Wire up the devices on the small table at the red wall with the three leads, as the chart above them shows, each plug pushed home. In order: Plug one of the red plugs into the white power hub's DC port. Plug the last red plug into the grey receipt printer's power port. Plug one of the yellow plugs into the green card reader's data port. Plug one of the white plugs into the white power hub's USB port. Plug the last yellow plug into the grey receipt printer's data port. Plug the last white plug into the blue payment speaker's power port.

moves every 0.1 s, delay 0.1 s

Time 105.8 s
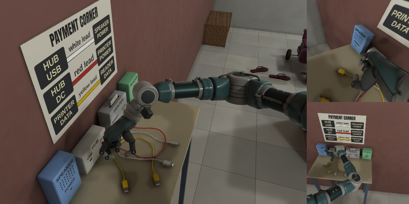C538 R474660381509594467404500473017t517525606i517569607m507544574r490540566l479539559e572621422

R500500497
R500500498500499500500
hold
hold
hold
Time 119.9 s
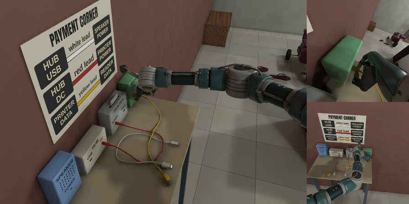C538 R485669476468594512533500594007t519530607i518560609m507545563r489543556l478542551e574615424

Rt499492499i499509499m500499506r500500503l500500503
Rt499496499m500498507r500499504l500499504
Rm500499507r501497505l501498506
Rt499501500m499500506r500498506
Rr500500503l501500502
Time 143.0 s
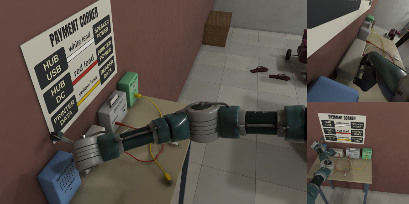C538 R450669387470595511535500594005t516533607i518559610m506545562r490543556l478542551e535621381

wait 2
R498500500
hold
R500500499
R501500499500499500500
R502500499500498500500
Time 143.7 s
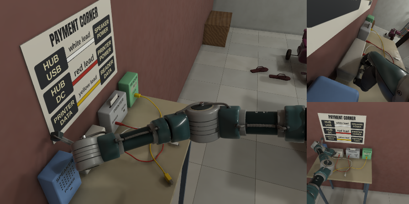C538 R450669387470595511535500594005t516533607i518559610m506545562r490543556l478542551e535621381

R504499498500497501500
R505499498
R504499499500499500500
R502499498
hold
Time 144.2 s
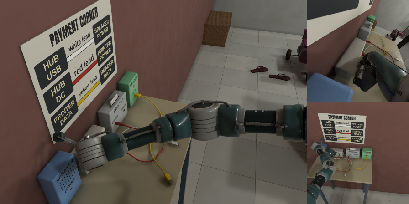C538 R451669386469595510532500595005t517533607i518559610m506545562r490543556l478542551e537622384

hold
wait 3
R509501496502500505500
R518502492503500509500
R523506490503500509500
R522508489502501507500
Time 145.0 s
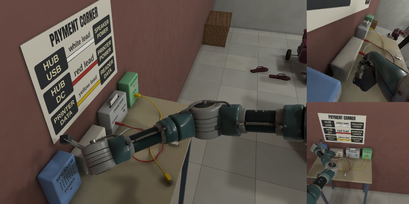C538 R456670385461591513532500595005t517533607i518559610m506545562r490543556l478542551e542627391

R519511489
R516512491500500499500e505507503
R514510493499500495500
R513508494498500494500
R511508495497500494500
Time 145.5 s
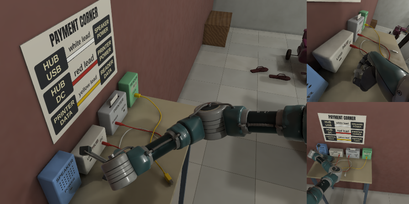C538 R465675380461591513532500595005t518533607i518559610m506545562r490543556l478542551e546631393

R509507496498500494500
hold
R503505498
hold
hold
R503506498t500512494i502487494
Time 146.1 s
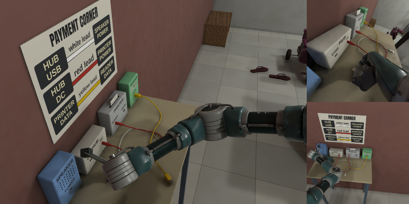C538 R468676379466593511532501595005t519532607i518559609m506545562r490543556l478542551e546631393

R503507498t499500500i500499500
Rt500499500i500501500
R502507498t500498500i500502500
R500504499500500499500t500497500i500503500
Rt500497501i500503500
Rt498492500i499510500m500499504r500498503l501498502
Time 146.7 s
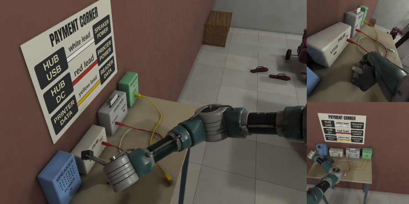C538 R468678379467594511532500595009t520529607i518561608m506545562r490543556l478542551e546632393

Rt497490498i498513499m500498507r500499503l500499502
Rt496490499i498512499m500498507r500498506l500499504
Rt497494499i499508499m500500507l500499503
Rt499502500m500500505l501498504
Rt500506499i501494498m500500503r500499503l501499504
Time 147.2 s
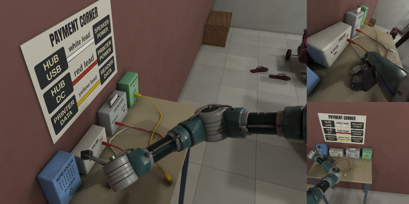C538 R468678379467594511532500595026t516518606i516576607m506543572r490541562l478540555e546632393

Rt501514497i502484495m500500498r500500501l501500501
Rt502520494i504478492m500500497r500500497l501501498
Ri503484494m500500497r500500497
Rt501508498i501492499m500500497r500500497l501501498
Rt500500502i499500504m500500497r500501497l500501498
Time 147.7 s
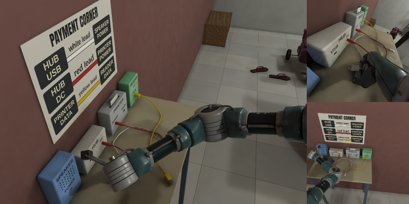C538 R468678379467594511532500595000t518539601i520555600m506543570r490540561l479540555e546632393

Rt500495504i499504506m500500497l500500498
Rt500493504i499505505m500500497r500501497l500500498
Rt500496502i499502503m500500497l500501498
Rm500501500r500501500l500500501
Rm500500503r500500503l500499503
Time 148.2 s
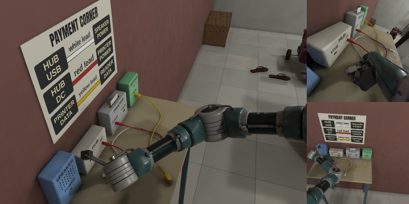C538 R468678379467594511532500595003t518533606i518559607m506543565r490542557l478541552e546632393

Rm500500504r500499504l501499503
R501499499t500498501i500502500m500500502l501499502
Rt499494501i499506500m500501503r500499503l501499503
Rt500492501i499509500m500501504r500498503l500498503
Rt500493500i499508500r500499503
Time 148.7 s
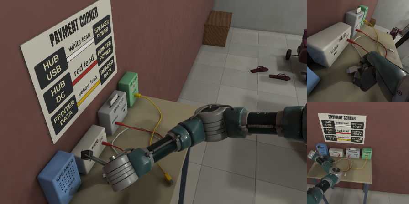C538 R468678379467594511532500595008t517530606i518563608m506544570r490540562l479539557e546632393

Rr500500502l500500502
Rm500499502
Rm500499502r500501501
Rr500500501
Rr500500501
hold
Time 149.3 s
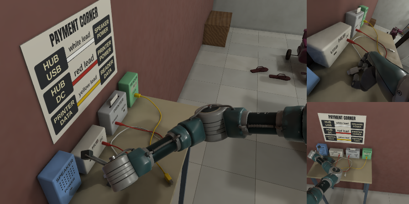C538 R468678379467594511532500595017t518525606i517569608m506543574r490540566l479539559e546632393

hold
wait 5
R500492498
R501484499500498500500
R503478501500493500500
R506475503500487500500e509487522
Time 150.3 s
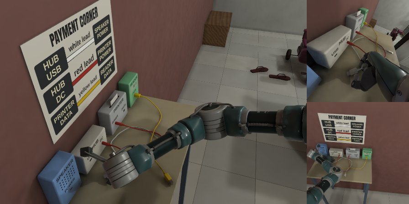C538 R469673379467594509528500596017t518525606i517569608m506543574r490540566l479539559e547630395

R509477505500481500500e515486529
R511483506500477500500e520488531
R511487506500475500500e525490532
R511489506500474500500e528490531
R510490506500475500500
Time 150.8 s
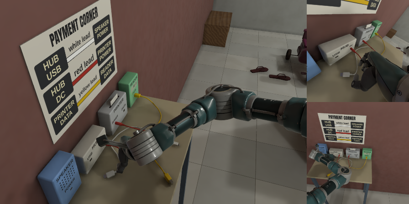C538 R474664382466594495485500599017t518524606i517569608m506543574r490540566l479539559e559623412

R509492506500478500500
R507494503500485500500
R505496501500491500500
R502498499500495500500
R501499500500498500500
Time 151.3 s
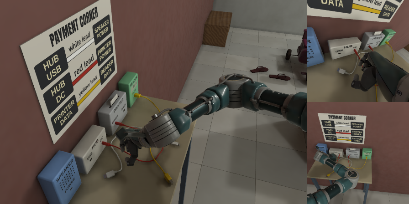C538 R477661384468594486460500592017t517524606i517569608m506543574r490540566l479539559e568621419

R501499499500499500500
hold
hold
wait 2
R494506496500499500500t500499500i500502500
R486512492
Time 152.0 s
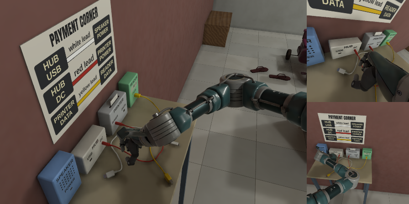C538 R477661384469594486459500591017t517524606i517569608m506543574r490540566l479539559e567621419

R479519488501498500500t499499500
R475524486501497500500e482508484
R481526489e487508487
R490523494
R497518497500500501500
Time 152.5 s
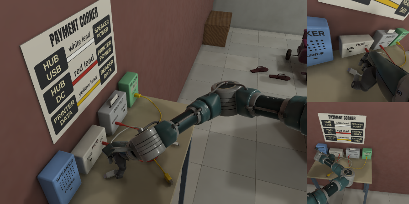C538 R466673379470594485456500590019t517523606i517571608m506543574r490540566l479539559e560626412

R500511499
R501506500
R500504500
R500502499
hold
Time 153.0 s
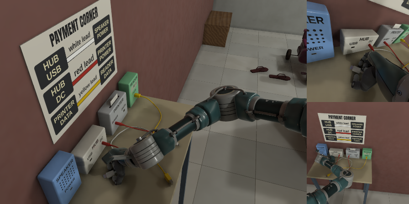C538 R466678379469594485456500590019t517523606i517571608m506543574r490540566l479539559e560628411

hold
hold
hold
Rt501505500i501495500
hold
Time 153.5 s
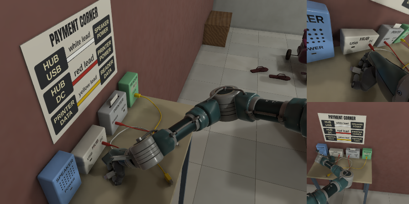C538 R466678379469594485456500590017t517524606i517570608m506543574r490540566l479539559e560628411

Ri500495500
Ri500495500
Rt500501500i500495500
Rt500502500i501495500
Rt500503500i501495500
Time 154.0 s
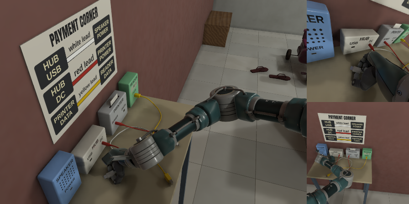C538 R466678379469594485456500590009t518529606i518562608m506543574r490540566l479539559e560628411

Rt500504500i501495500
Rt500499500i500499500
Rt501507496i501493495m500500499r500500498l500501499
Rt502515492i503486490m500500497r500500497l501500497
Rt502521489i504482487
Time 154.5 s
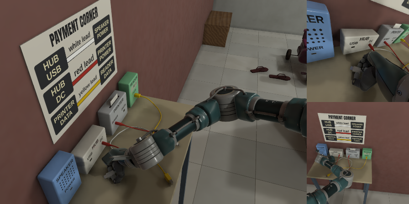C538 R466678379469594485456500590004t518532605i518559607m506543573r490540564l479539558e560628411

Rt502518490i504483489m500500497r500500497l501500497
Rt502519490i504481489m500500497r500500497
Rt502519490m500500497l500500498
Rm500500497r500500497l500500498
hold
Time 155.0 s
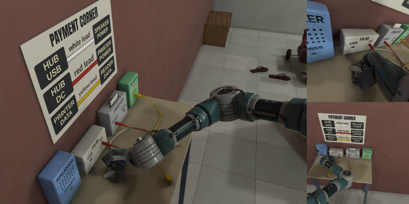C538 R466678379469594485456500590003t518533606i518559607m506543568r490540560l479539554e560628411

Rt502519489i504480487m500500497r500501497l500501498
R500495499
R500486499m500500497l500501498
R502476499500504500500m500501498r499501499
R504467498500511500500e490487497
R505470496500518500500e484488491
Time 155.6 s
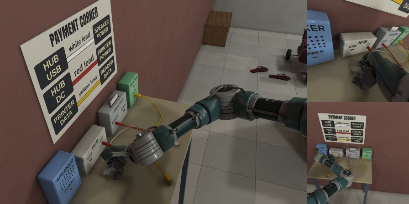C538 R466671379468594486460500592003t518533606i519559608m506544564r490541557l479540552e559625411

R506482497500525500500m500501499r500501499l500501499
R505493498500530499500
R504500499500532499500
R502505500501530499500
R498510502501526500500e483505474
